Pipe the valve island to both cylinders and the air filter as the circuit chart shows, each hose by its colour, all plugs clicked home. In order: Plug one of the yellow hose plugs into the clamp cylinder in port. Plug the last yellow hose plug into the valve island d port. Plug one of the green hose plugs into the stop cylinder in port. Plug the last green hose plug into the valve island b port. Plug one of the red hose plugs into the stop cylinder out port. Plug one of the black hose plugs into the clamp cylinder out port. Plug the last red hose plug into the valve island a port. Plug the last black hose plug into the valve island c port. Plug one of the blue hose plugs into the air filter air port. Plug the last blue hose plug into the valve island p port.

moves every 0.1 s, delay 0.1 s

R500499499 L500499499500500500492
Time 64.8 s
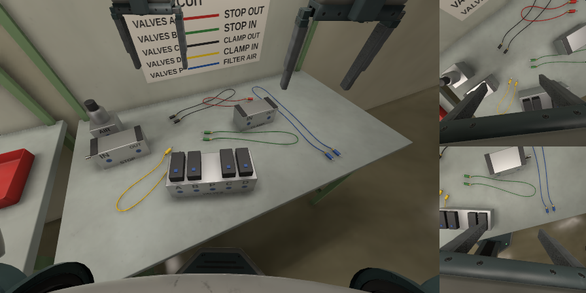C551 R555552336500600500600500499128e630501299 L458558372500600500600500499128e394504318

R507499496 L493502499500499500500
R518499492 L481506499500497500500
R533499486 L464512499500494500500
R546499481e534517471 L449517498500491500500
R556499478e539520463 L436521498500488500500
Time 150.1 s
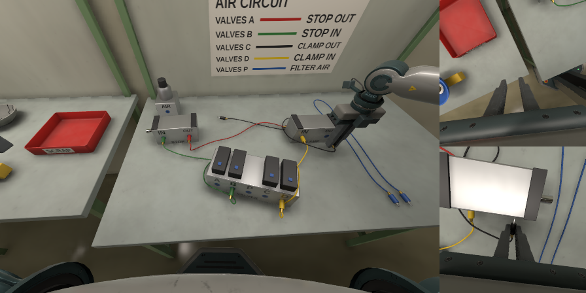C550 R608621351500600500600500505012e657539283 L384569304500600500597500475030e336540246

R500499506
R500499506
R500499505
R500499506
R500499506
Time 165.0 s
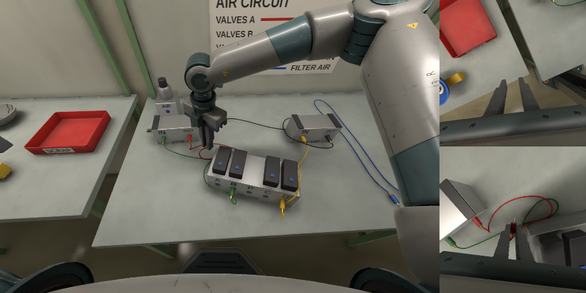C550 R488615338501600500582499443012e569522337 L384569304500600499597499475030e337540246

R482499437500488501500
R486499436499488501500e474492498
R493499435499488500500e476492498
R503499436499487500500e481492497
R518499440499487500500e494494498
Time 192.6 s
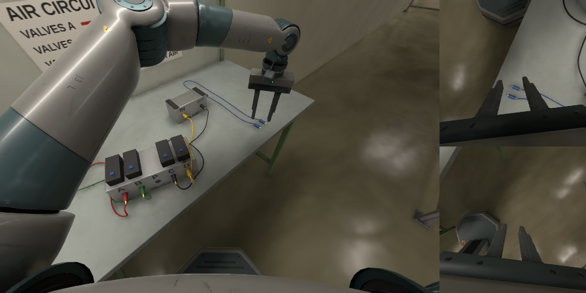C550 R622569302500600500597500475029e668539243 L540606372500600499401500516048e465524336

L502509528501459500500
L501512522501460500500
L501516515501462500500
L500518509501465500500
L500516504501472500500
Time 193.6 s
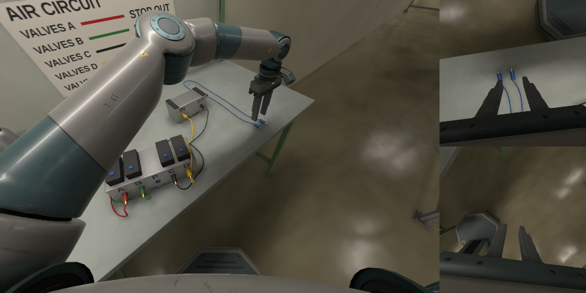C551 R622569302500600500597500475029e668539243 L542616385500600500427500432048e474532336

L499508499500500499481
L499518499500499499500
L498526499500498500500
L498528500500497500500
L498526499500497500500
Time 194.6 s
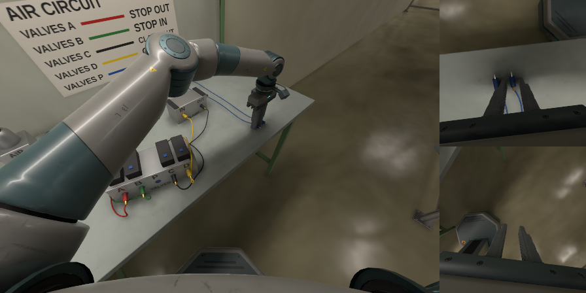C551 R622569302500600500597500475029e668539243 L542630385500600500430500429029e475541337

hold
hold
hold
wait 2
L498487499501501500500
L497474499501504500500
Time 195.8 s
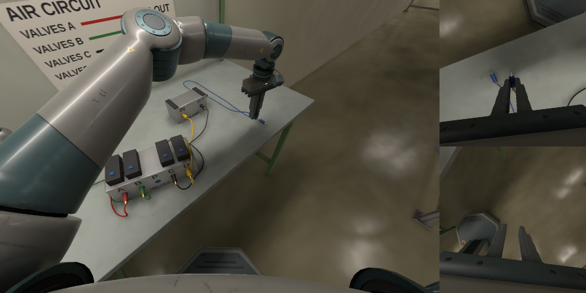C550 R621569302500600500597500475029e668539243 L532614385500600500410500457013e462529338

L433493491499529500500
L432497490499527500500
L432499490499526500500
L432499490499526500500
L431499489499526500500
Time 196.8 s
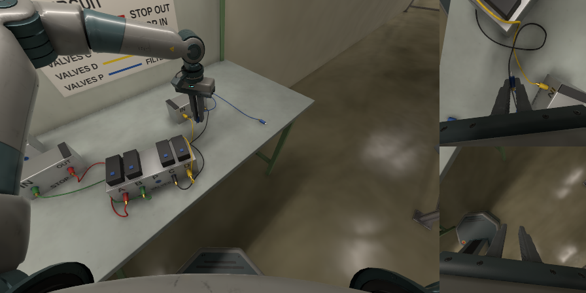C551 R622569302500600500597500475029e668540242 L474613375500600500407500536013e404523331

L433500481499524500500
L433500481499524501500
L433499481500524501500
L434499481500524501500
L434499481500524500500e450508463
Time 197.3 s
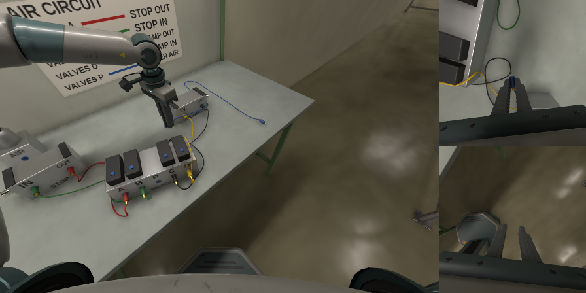C550 R622569302500600500597500475029e668540242 L448613367500600500423500564013e383525321

L434499483499525500500e454508462
L433500484499525500500e457510461
L433500487499525501500e460512461
L432500489500526501500e464512461
L431500492500526501500e468512462
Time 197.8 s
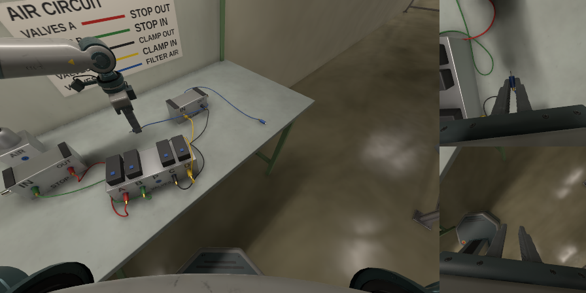C550 R622569302500600500597500475029e669540243 L420613361500600500453501588013e362529303

L431501494500527501500e471513463
L432501495500527501500e475512465
L432501495500527501500
L431501495500526501500
L431501494500526501500
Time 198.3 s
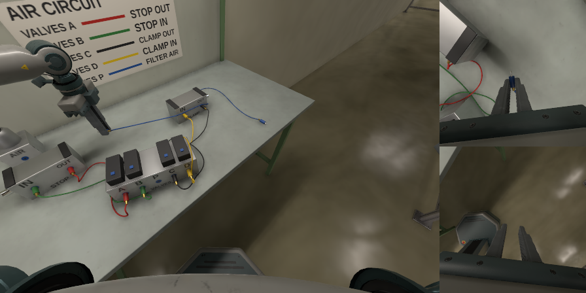C550 R622569302500600500597500475029e669540243 L390613358500600500492500600013e349534286

L433501492500527501500
L436502487500528501500
L442503479500527501500
L450504471500526501500
L459505464500525501500
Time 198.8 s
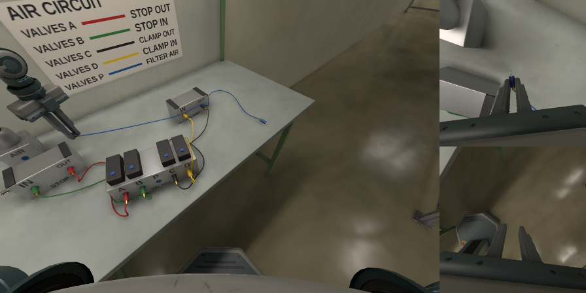C550 R622569302500600500597500475029e669540243 L362614353500600500532500595013e342540272

L466506460500523501500
L471506459499521501500
L473506460499519500500
L474507464499515500500
L474507468499512500500
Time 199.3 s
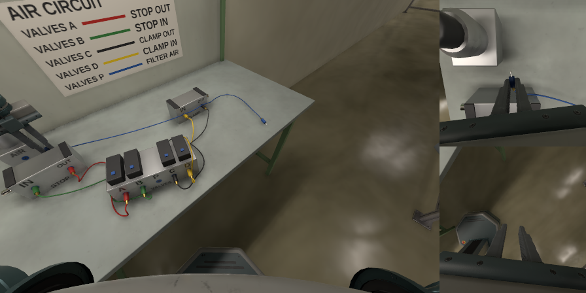C550 R622569302500600500597500475029e669540243 L347618335500600500563500578013e336549250

L474507472499509500500
L475507475500507500500
L478506478500505500500
L482505482
L488503488500502501500
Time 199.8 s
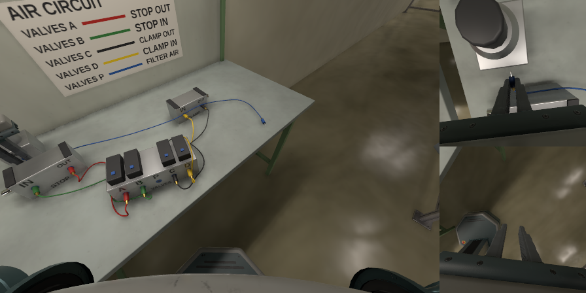C550 R622568302500600500597500475029e669540243 L337621324500600500570500571013e335553240

hold
hold
hold
hold
hold
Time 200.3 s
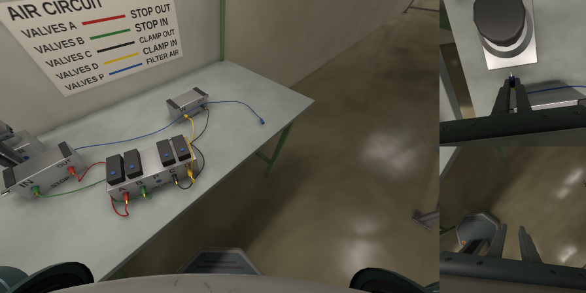C550 R622569302500600500597499475029e669540243 L335622323499600500571501570013e335554238

L501499500
L502499500
hold
hold
L501499499500500499500
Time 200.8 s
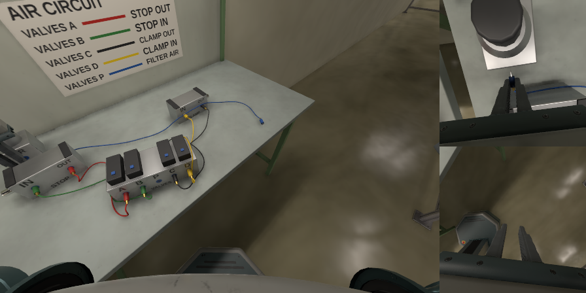C550 R622568302501600500597499475029e669540243 L336622323499600500571501570013e335554239

hold
hold
L499499505501500501500
L498498509
L497498510501500501500
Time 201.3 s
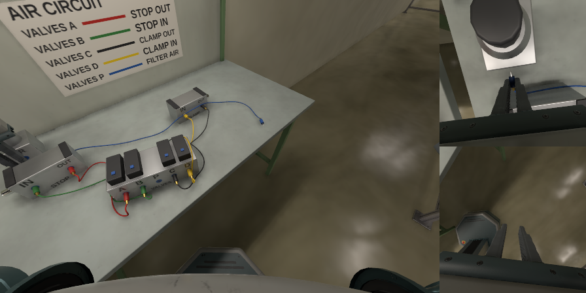C550 R622568302501600500597499475029e669540243 L336622324500600500571500570013e335554239

L496499507501500501500
L496499505
L496499504
L496499504
L496499504
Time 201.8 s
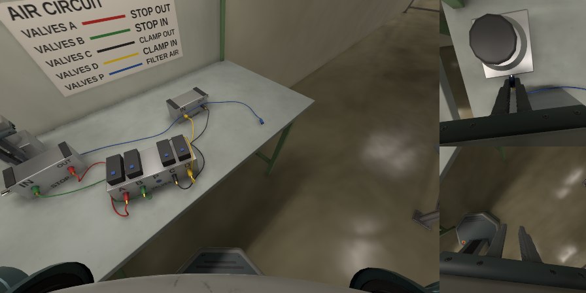C550 R622568302501600500597499475029e669540243 L334622328499600501571500570013e336552242

L497499503
hold
hold
hold
L494500506
L490502510
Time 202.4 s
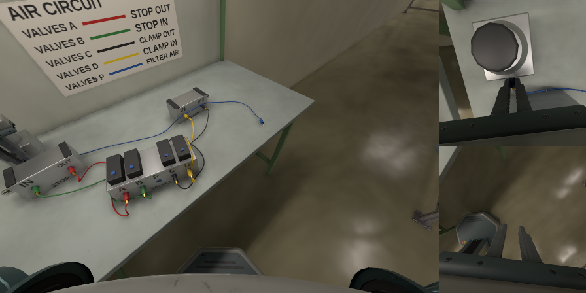C550 R622569303500600500597500475029e669540243 L333622329499600500571500570013e335552244

L490502510
L492502509
hold
L496502504
L499501501
L502499498
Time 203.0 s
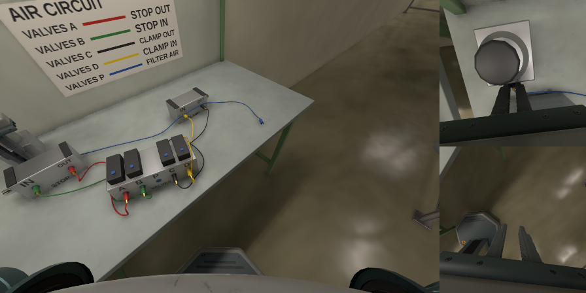C550 R622569303500600500597500475029e668540244 L331622331499600499571501571013e335551247

hold
L503499498
hold
hold
R496502505500505500519 L502498498500501499517
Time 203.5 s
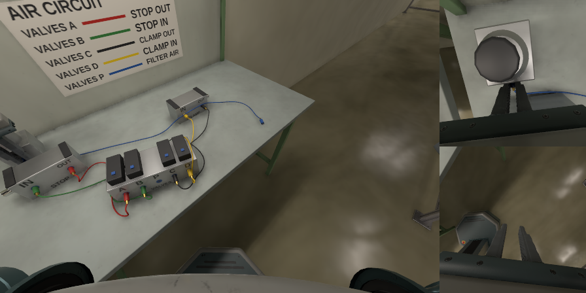C550 R622568302501600500597499475029e669540243 L332622329498600501571501571013e336552244

R492505510500509501500
R492505510
L501499499
R499500501501501500500
R500499499
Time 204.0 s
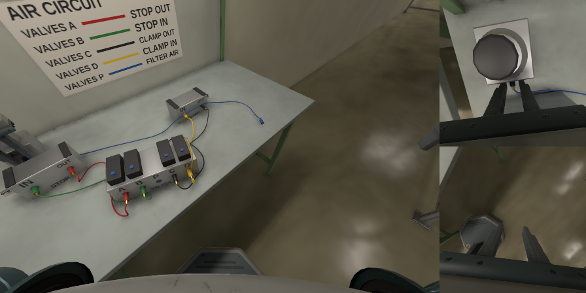C550 R620570306500600500595500468048e668537245 L332622329499600501571500570030e336552244

hold
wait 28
Le500499501
Le500499501
L500500499e500499501
Le500500501
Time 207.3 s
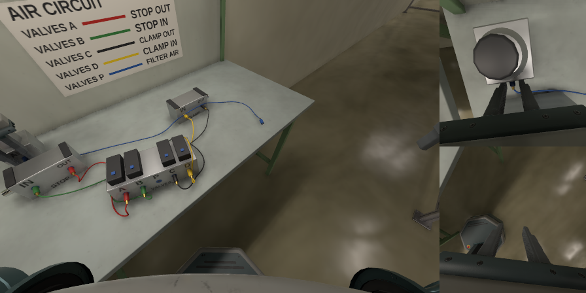C550 R620570306500600500595500468048e668537245 L332622329499600501571500570030e336552244

Le500500501
Le500500501
Le500499500
R497502503500504500500e499498506 L502495498e500499499
R488507515500513500500e496490516 L504485495e500499497
R477512529500523500500 L506472494e500499496
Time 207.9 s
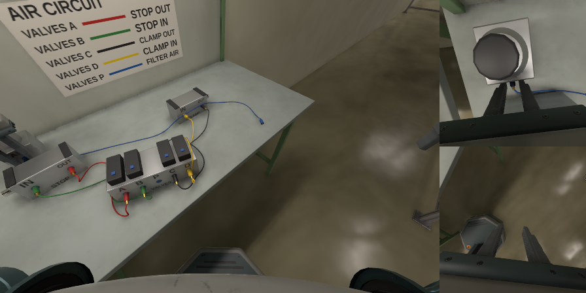C550 R619571306500600500594500465048e668536247 L332621329499600501571500570030e336552243

R468516541500531500500 L506458493e500497497
R462519547500536500500 L506447494e500496500
R459521550501538500500 L506441493e501494503
R459522551501540501500 L506438493e501493507
R459521552502540501500 L507437493
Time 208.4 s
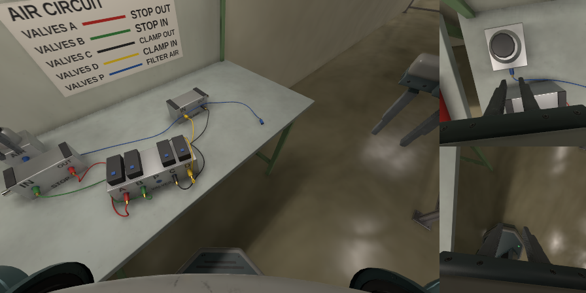C550 R604579325501600499566498425048e660519266 L335601326499600501571500570030e336550242

R459522551502540501500 L511438492
R459521552502540500500 L518441489499502500500
R459522552502540500500e464491558 L527447485499504500500
R459521552502540501500e461495557 L537456481499506500500
R458522552502540501500 L547465477499507500500
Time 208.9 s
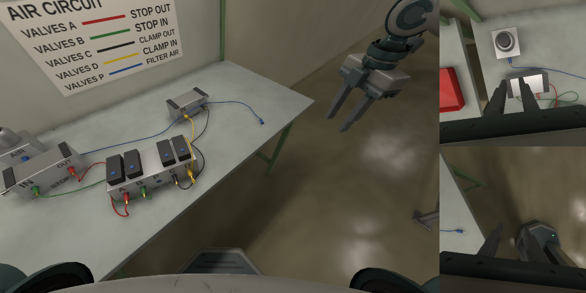C550 R588587345501600499518499402048e647511286 L340578323499600501573500569030e336547245

R459521552501540501500 L560471471499509499500
R459521552501540500500 L573476464500512499500
R460522551502540500500e449507546 L585489457499513499500
R459523552502540500500e446515541 L591499455499515499500
R459523552502540501500e443519537 L587504456499514499500
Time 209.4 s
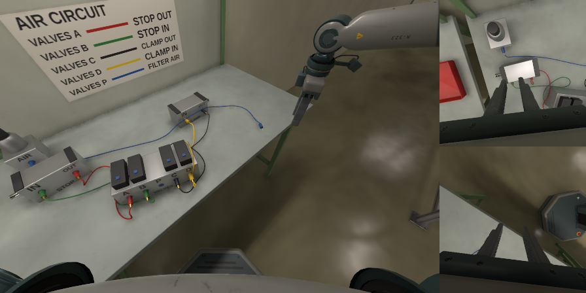C550 R569604368501600498459499409048e628514311 L355575317499600501578500563030e336546244

R461521551502540500500e440515534 L567500465499511499500
R464520547502540500500e444515532 L542498478499507498500
R469522539502539500500e453515528 L527498486
R479525528502536500500e469519522 L516498492499502498500
R489524517502531500500e484522515 L508499496
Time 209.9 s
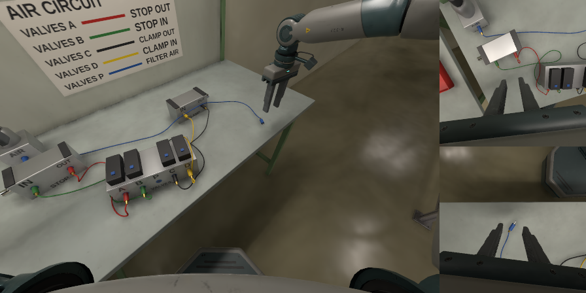C551 R551609390500600498412500453048e602516328 L382569304499600501587501550030e337539244

R496520508501524500500e493519509
R499513503501516500500
R500506500
R501502499
hold
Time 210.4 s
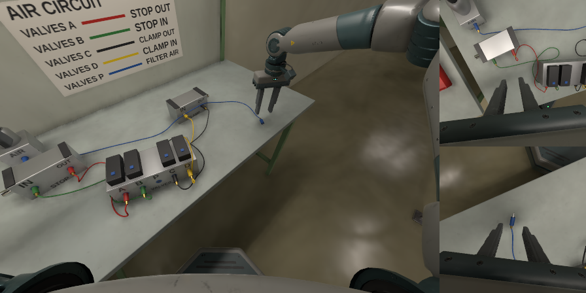C551 R549616393500600499402500480048e600521330 L383569304500600500587500550030e337539244

hold
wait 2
R501499499
R503499499
L502498498
hold
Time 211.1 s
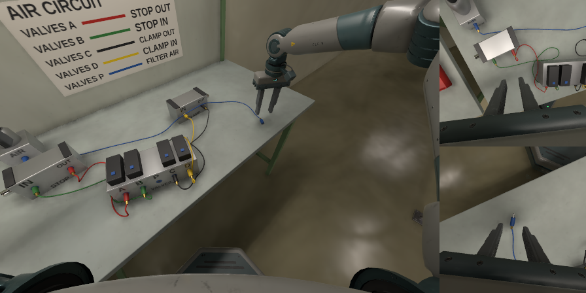C551 R550616393500600500402500480048e600521330 L383569304500600500587500550030e337539244

hold
L501499499
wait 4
R501509499500501500481
R501518499
R501527499
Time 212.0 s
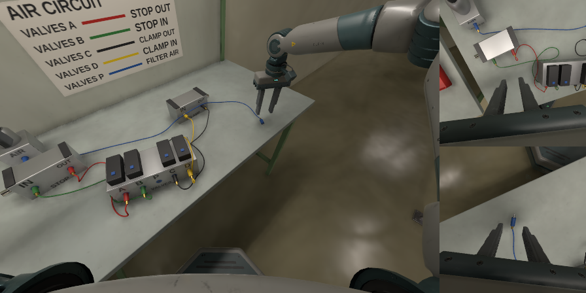C550 R550617393500600500402500481030e600523331 L383569304500600500587500550030e337539244

R501528499
R501526498
R500522498
R501513499
R501506499
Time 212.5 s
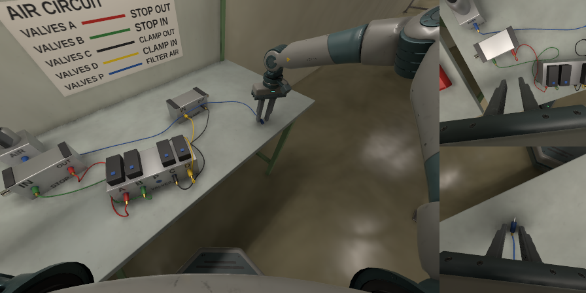C551 R550628393500600499402500481029e600528332 L383569304500600500587500550030e337539244

hold
R501499499501500501471
hold
hold
R500499499500500500500
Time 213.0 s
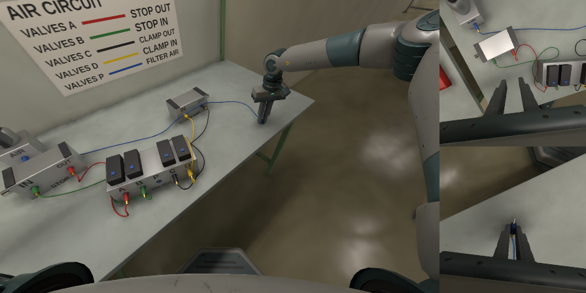C551 R550630393500600500402500481013e600529332 L383569304500600500587500550030e337539244

hold
hold
hold
R501488499500499500500
R501476499500497500500
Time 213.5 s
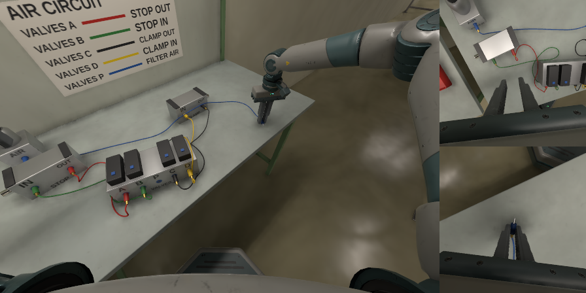C551 R550630393500600500402500481012e600528332 L383569304500600500587500550030e337539244

R501466499500487500500
R500464497500475500500
R497466491500466500500e504486494
R492472482500462500500e505486494
R483481468500461500500
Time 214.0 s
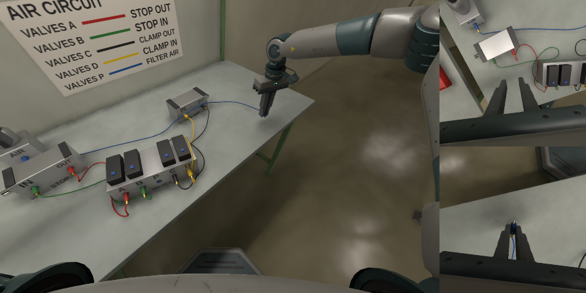C551 R549616391500600500412500452012e603521329 L383569304500600500587500550030e337539244

R475490455500462500500
R469496446499463500500
R468498444499464500500
R468499443499464500500e496493499
R468499443499464501500e494493500
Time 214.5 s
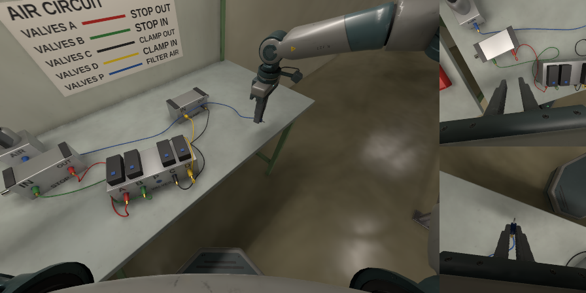C550 R537613371501600501452501412012e604517327 L383569304500600500587500550030e337539244

R468499442499464501500e491493501
R467499442499465501500
R467500442499465500500
R467500442499464500500
R468500442499464500500
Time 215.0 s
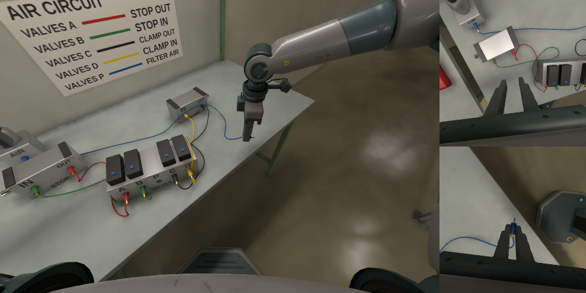C550 R524613349500600501500501400012e601514327 L383569304500600500587500550030e337539244

R468499443499464501500e472496508
R466499444499465501500
R464499445499464500500
R461499447499464500500
R458500450499464500500e447500510
